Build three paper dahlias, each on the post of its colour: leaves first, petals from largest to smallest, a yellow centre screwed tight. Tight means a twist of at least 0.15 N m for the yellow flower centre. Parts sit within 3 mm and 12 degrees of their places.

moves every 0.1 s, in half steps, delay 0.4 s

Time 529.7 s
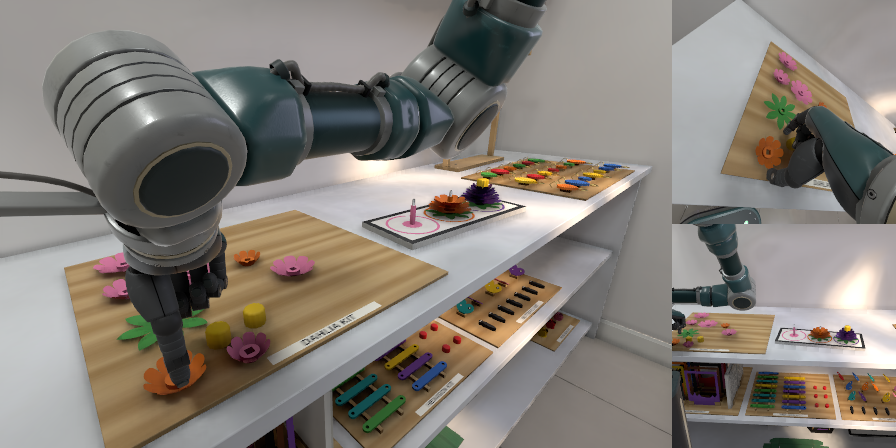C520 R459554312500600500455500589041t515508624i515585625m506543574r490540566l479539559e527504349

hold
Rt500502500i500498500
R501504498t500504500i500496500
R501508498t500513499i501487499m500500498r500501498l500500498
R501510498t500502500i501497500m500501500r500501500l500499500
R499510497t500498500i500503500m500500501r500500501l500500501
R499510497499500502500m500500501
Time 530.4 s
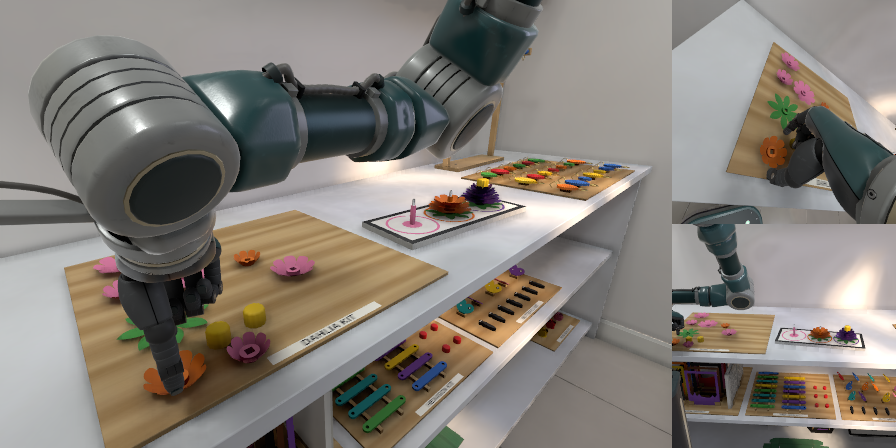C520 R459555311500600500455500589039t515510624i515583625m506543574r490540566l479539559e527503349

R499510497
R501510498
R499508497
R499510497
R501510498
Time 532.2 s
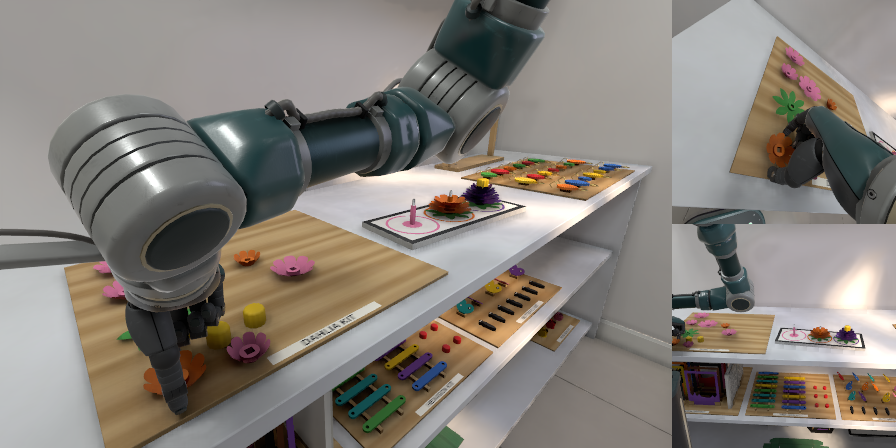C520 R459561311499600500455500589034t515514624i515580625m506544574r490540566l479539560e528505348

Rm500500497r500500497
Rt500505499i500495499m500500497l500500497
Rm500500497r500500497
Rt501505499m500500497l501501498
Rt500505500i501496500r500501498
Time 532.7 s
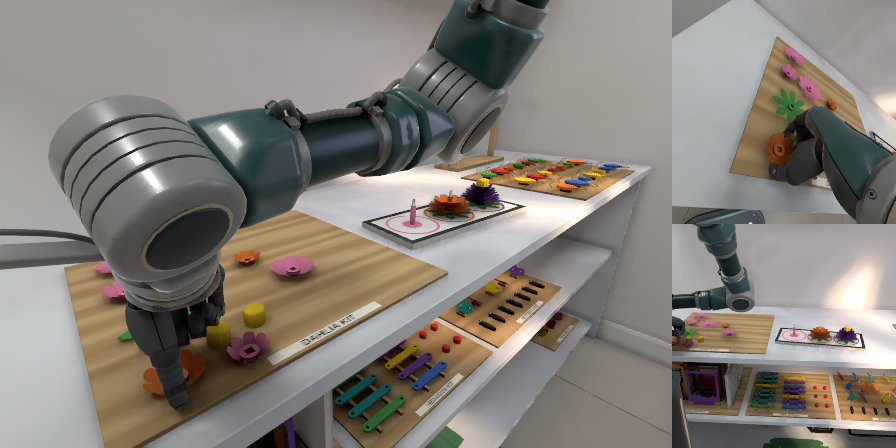C520 R459561311499600500455500589030t515516625i515577625m506544574r490540566l479539559e528505348

Rl500500499
hold
hold
hold
hold
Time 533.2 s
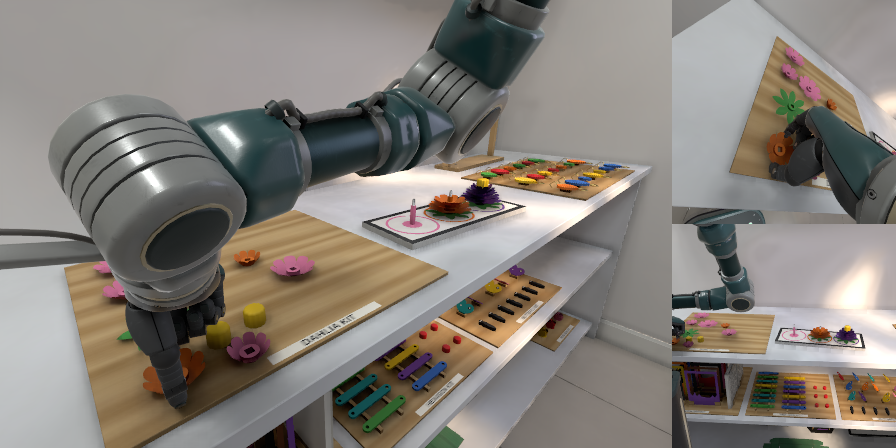C520 R459561311499600500455500589028t515517624i515576625m506544569r490541562l479540556e528505348

R501498498
R501496498
R501496498
R501494498
R499488497
R499480497
R501474498
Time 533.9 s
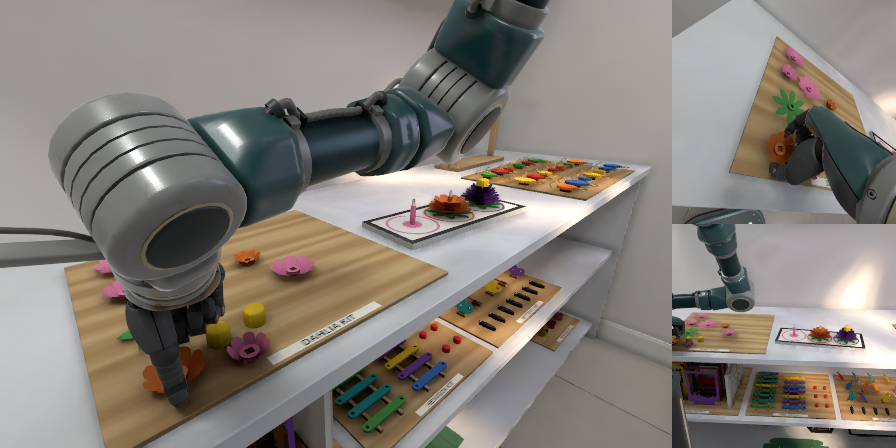C520 R459560311499600500455500589028t515518625i515576625m506544569r490541561l478540555e528505348

R505472502
R511468509e501488518
R519464517500502500500
R526462529
R536464538500504500500
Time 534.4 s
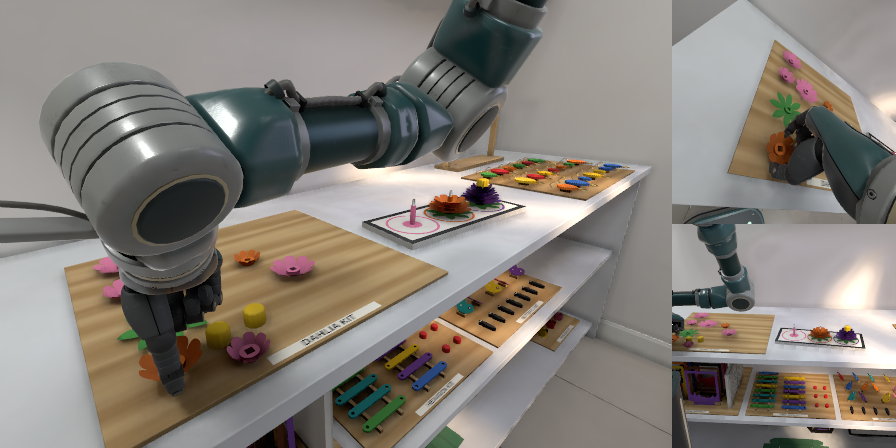C520 R459557311499600500455500589028t515518625i515576625m506544569r490541561l478540555e528504349

R540466547
R544472548500504500500e545476547
R549478557500504500500
R553482563500504500500
R558488566500504500500e574458551
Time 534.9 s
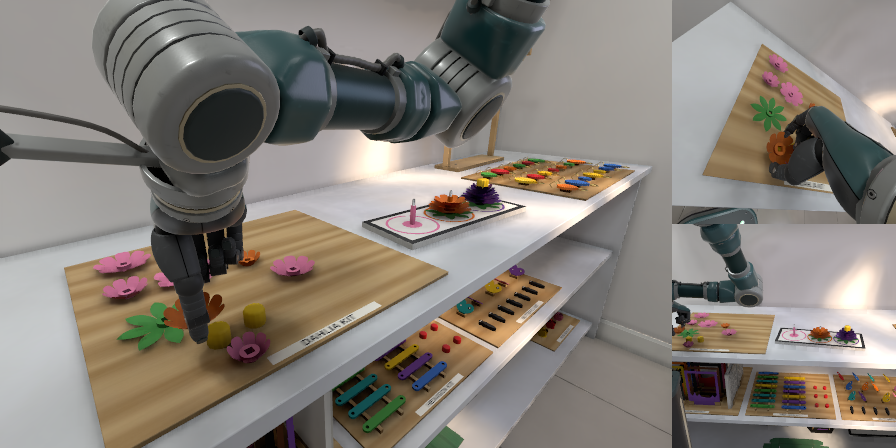C520 R466546319499600499457500590028t515518625i515576625m506544569r490541561l478540555e535500358

R560492567500504500500
R559496568500506500500
R558500570
R561502569500504500500e580434536
R563500570500506500500
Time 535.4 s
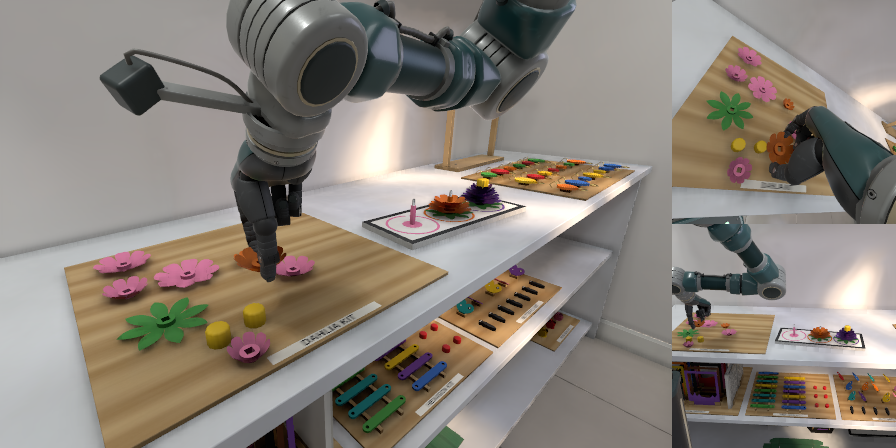C520 R480541336498600499460500592028t515518625i515576625m506544569r490541561l478540555e553490371

R563500570500506500500
R561498569500504500500
R559498568500504500500
R561498569498506499500
R561500569498506499500t501504499r500500499
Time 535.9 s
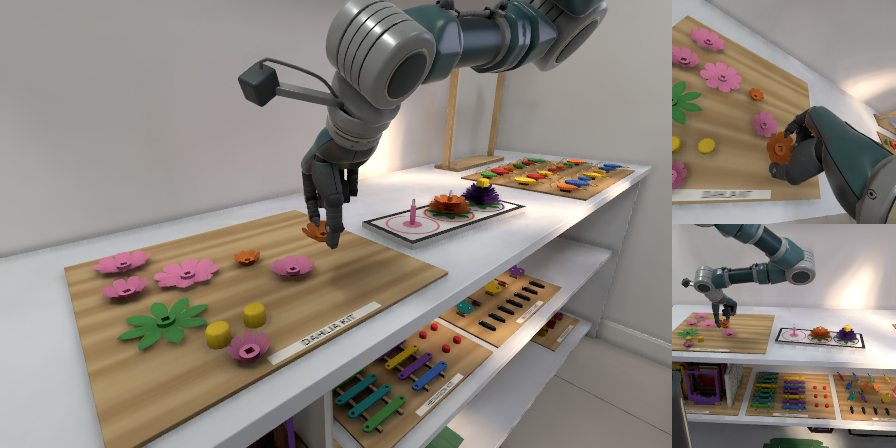C520 R496542355498600499464501593028t515518625i515576625m506544569r490541561l478540555e575473379

R561498569499504502500
R561498569499504502500
R561498569500506500500
R562498567500506500500
R561498569500504500500
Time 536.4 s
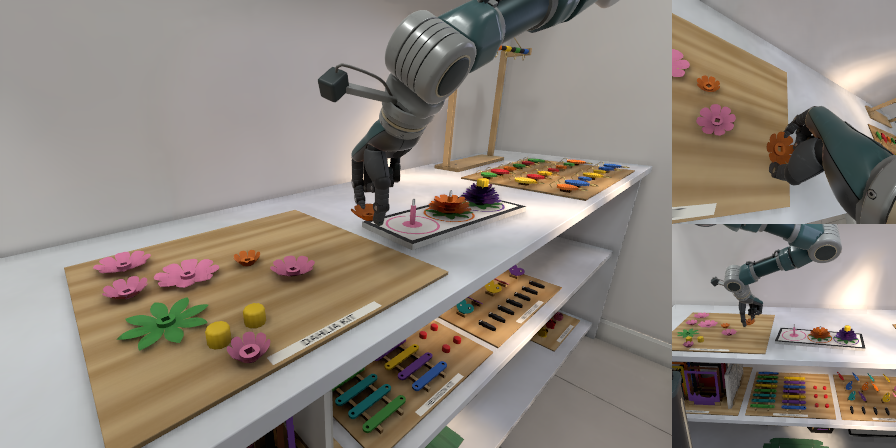C520 R511542372498600497468502595027t515518625i515576625m506544569r490541561l478540555e588457380

R560500571500504500500
R561500569500506500500
R559500568500506500500
R557500568500504500500
R553500561500504500500
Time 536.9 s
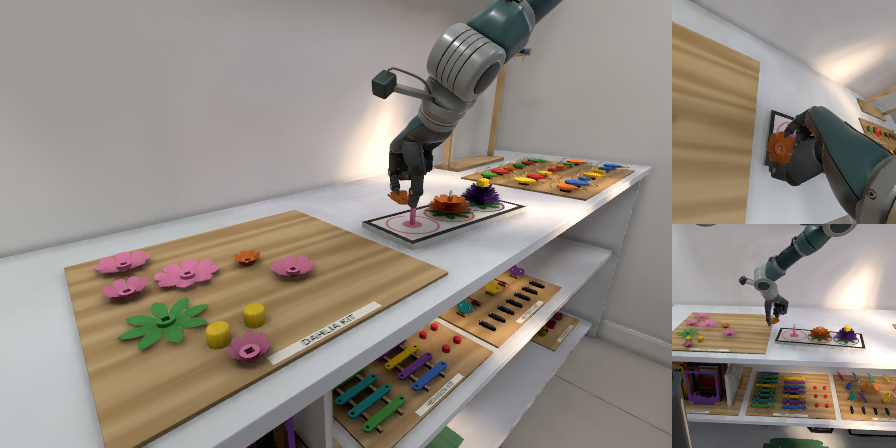C520 R529542393498600497472502596027t516518624i515576625m506544569r490541561l478540555e599436378

R550500553500504500500
R546498549500504500500
R541498545500504500500
R535502540
R530506535500504500500
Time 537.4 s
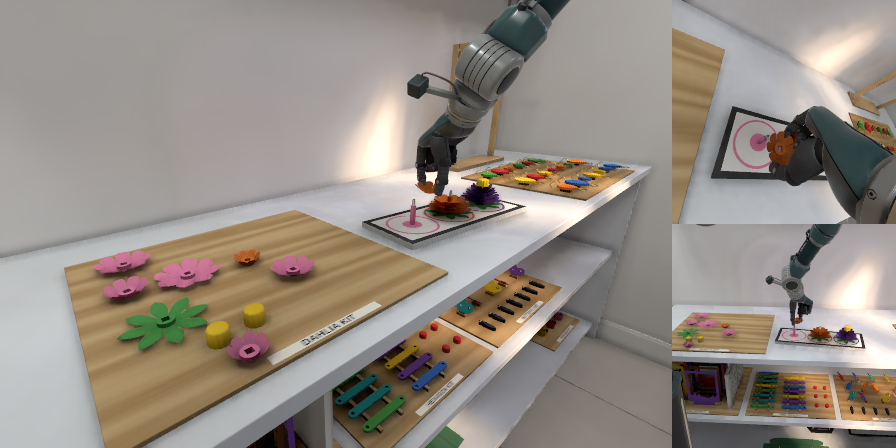C520 R545542411497600496477503597027t516518624i515576625m506544569r490541561l478540555e601427376

R526506529
R522504525
R518504519
R514504513502502501500
R510502507
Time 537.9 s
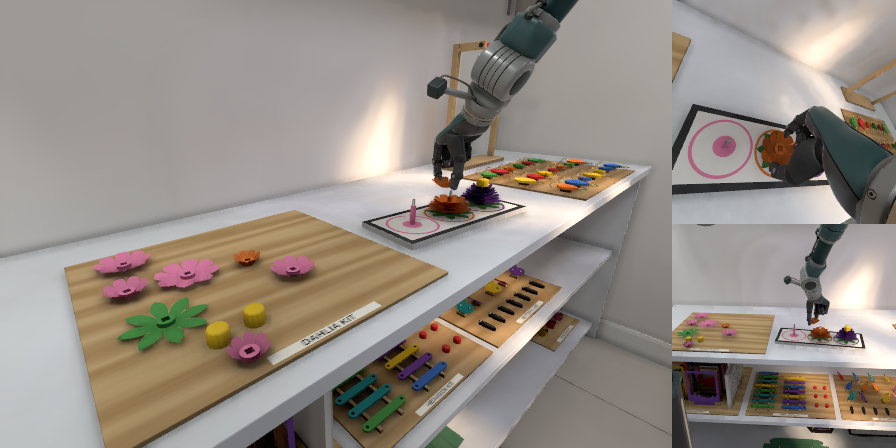C520 R554543422497600496480504598027t516518624i515576625m506544569r490541561l478540555e602426376

R506500505
hold
hold
hold
R499500497
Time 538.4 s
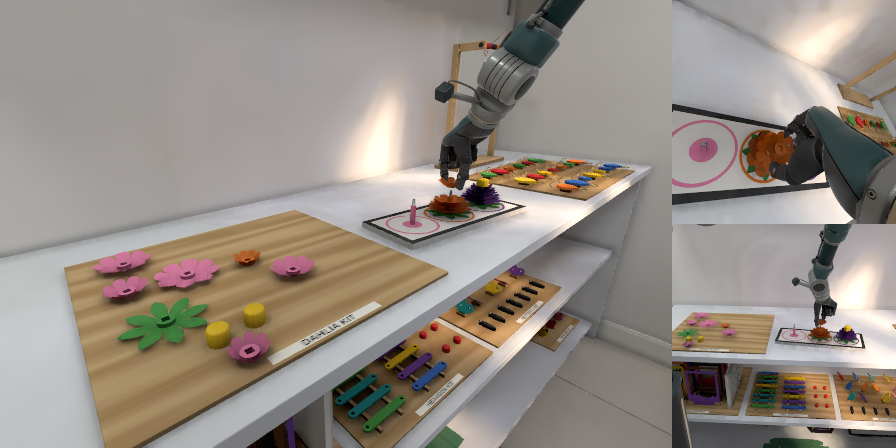C520 R559544427497600496481503598027t516518624i515576625m506544569r490541561l478540555e601427376

R497500497501498503500
R497502497
R499504497501498503500
R501506498
R501508498
R499508497
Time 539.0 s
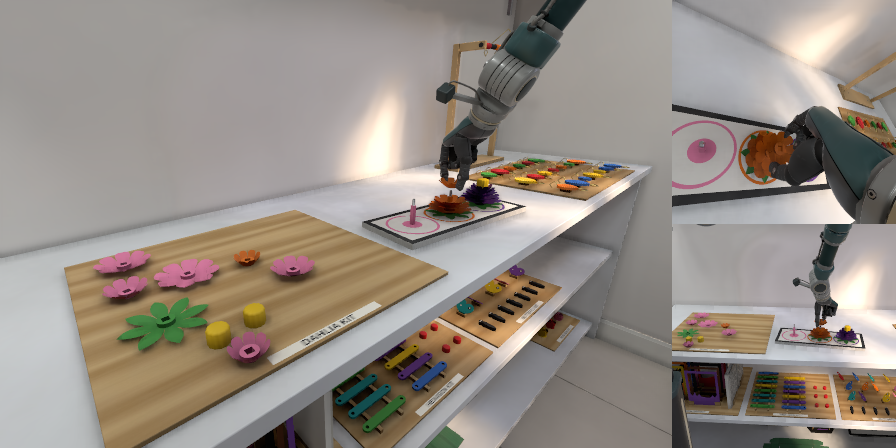C520 R558545427495600496480503598027t516518624i515576625m506544569r490541561l478540555e601427376

R499508497
R499508497
R499508497
R501506498
R501506498
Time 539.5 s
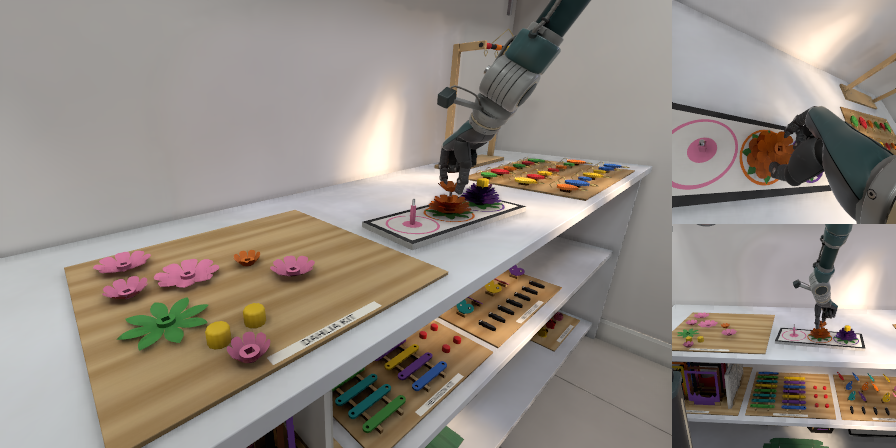C520 R558547427495600497479502598027t516518624i515576625m506544569r490541561l478540555e601429376

hold
R499502497
hold
hold
hold
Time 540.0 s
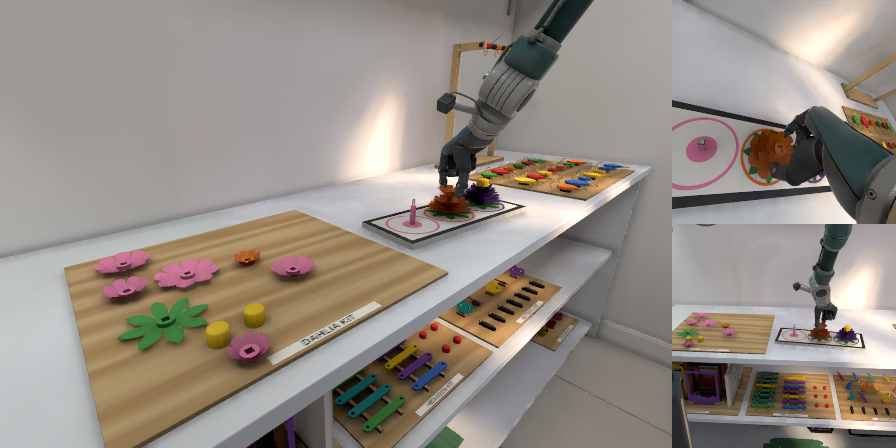C520 R558549427495600497479502598027t516518624i515576625m506544569r490541561l478540555e601431377

R502498496
R502498496499500502500
hold
R501500498
hold
R499502497
R499502497
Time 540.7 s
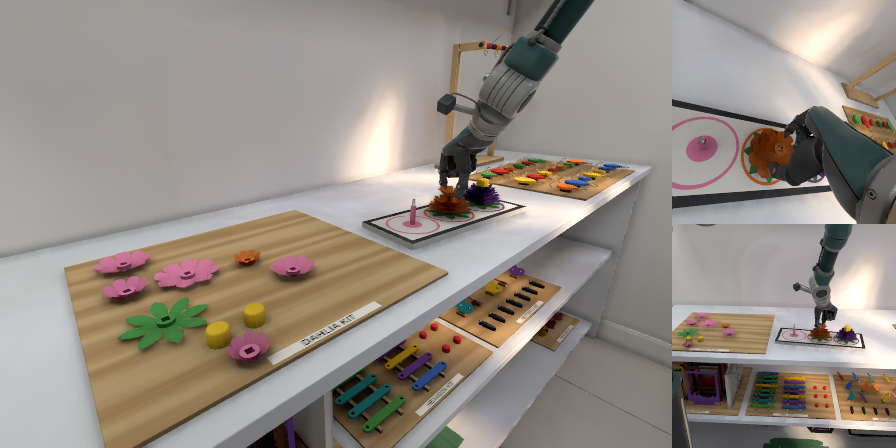C520 R559549427494600496479502598027t516518624i515576625m506544569r490541561l478540555e601431377

R501504498
hold
R499502497
R499502497
hold
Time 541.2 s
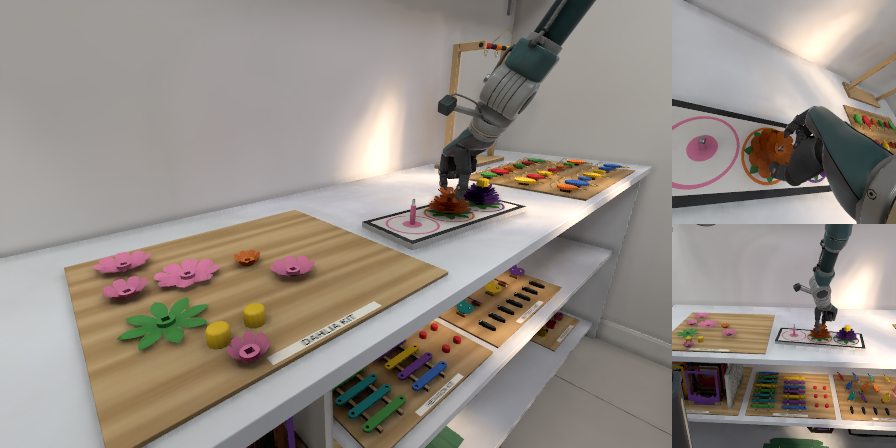C520 R559550427494600496479503598027t516518624i515576625m506544569r490541561l478540555e601431377

hold
hold
Rt500502500i500498500
Rt499500500i500499500
Rt500499500i500501500
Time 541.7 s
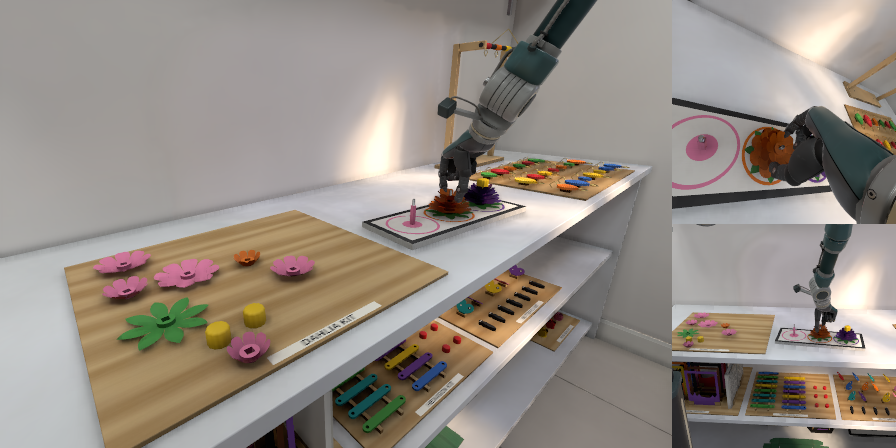C520 R559551427494600496479503598027t516518624i515576625m506544569r490541561l478540555e600432377

Rt500498500i500502500
Rt500498500i500503500
Rt500497500i500503500
Rt500497500m500500502r500500502l500500501
Rl500500502
Rm500500502
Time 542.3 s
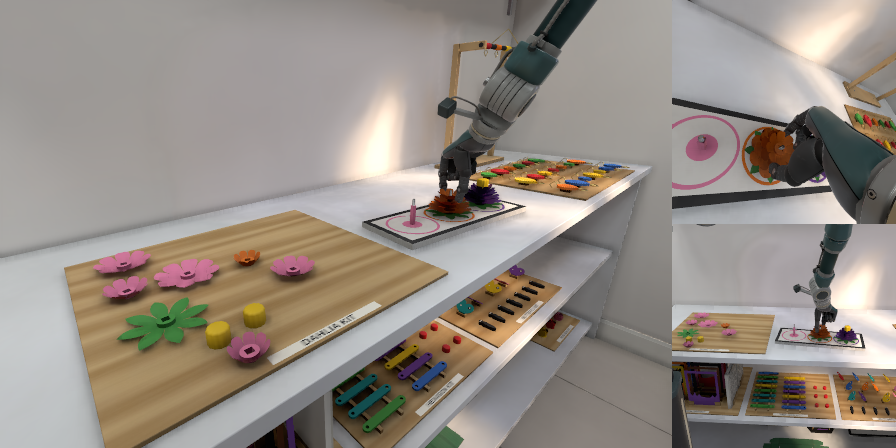C520 R559551427494600496479503598030t515516624i515578625m506544569r490541561l478540555e600432377

Rm500500503r500500502l500500502
Rm500500503r500500502
Rr500500502
Rr500500502l501500501
Rm500500501
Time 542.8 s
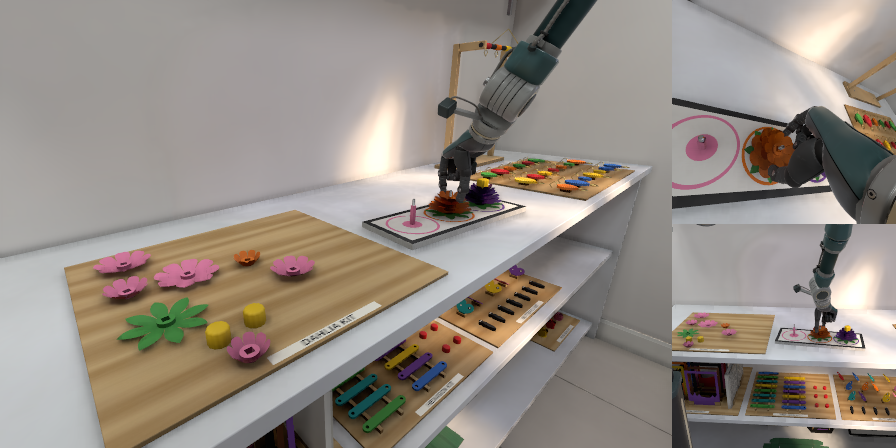C520 R559551427494600496479503598034t515513624i515580625m506544571r490541563l478540557e600432377

hold
Rl500500501
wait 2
R501498498
R501494498
R501490498
R499484497
R499474497
R497468497
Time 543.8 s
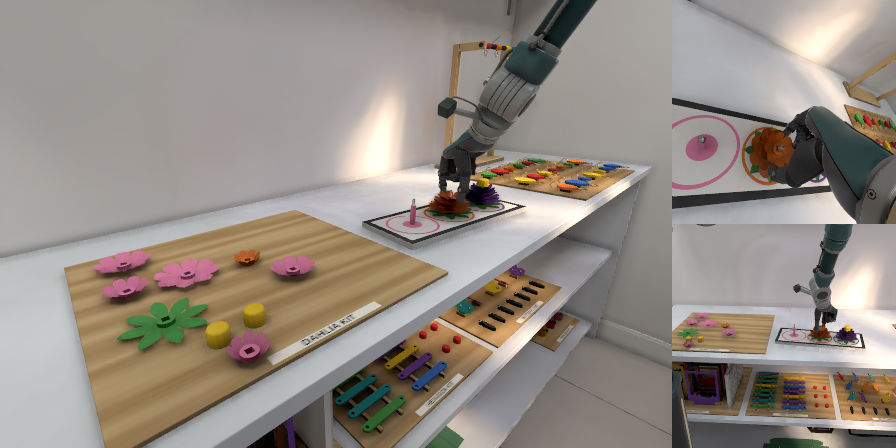C520 R559551427494600496479503598034t515513624i515580625m506544574r490541566l478540560e600432377

R496476494
R493490492500502500500
R485494489500504500500
R478494486500506500500
R467492481500508500500
